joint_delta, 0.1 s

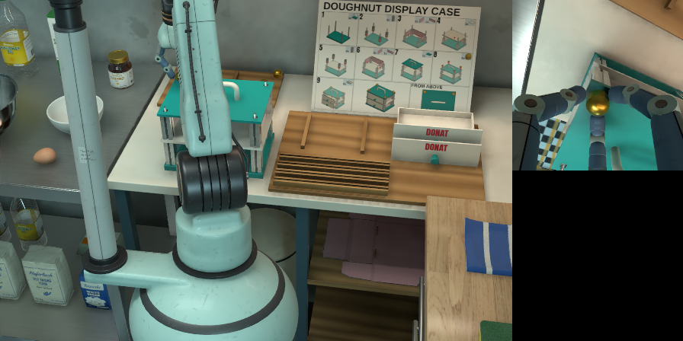R joints -22 22 90 -2 60 120, 479 197 183, 1 2 -100, -12 -99 -2, 29, tips 0 -23 147, 19 11 147, -19 11 146. Torso joints 280. Base. Camera -1022 -283 1088, 77 15 -61, 17 -99 -3

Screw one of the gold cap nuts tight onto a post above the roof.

R501499503501496344501t500500500i500500500m500500500 B500500500
